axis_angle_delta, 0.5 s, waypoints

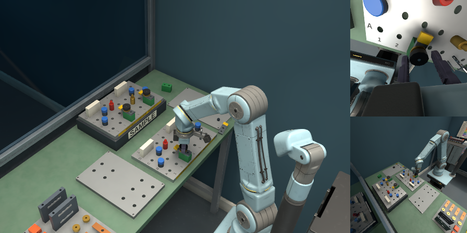R 440 -106 948, 0 -1 -100, 56 -83 0, 44. Base. Camera -135 823 2070, 42 -63 -66, -81 -58 4

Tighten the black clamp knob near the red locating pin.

position: -1.0 -1.6 0.0; rotation: 0.00 0.01 1.00 56.5
